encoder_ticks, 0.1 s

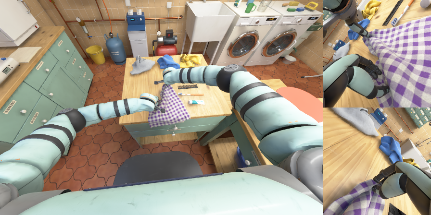R joints 79 26 -98 59 63 -55 100, 633 -100 856, 3 0 -100, 99 -13 3, 0, tips 9 41 101, 18 45 104, 2 47 106. L joints 56 25 -73 93 45 -81 93, 470 -9 842, -1 0 -100, -96 27 1, 28, tips 13 -19 104, 18 -59 105, 3 -59 105. Torso joints 308. Base. Head -6 54. Camera 98 -7 1423, 53 -6 -85, -10 -100 1
2951,2341,928,2721,2769,1424,3182,0,9,41,101,18,45,104,2,47,106,2682,2332,1220,3105,2561,1129,3105,28,13,-19,104,18,-59,105,3,-59,105,308,0,0,2048,1983,2666

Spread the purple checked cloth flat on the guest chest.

2951,2341,928,2721,2769,1424,3182,0,15,57,93,16,32,98,4,38,101,2679,2330,1217,3100,2554,1136,3103,28,13,-19,104,18,-59,105,3,-59,105,308,0,0,2048,1983,2666
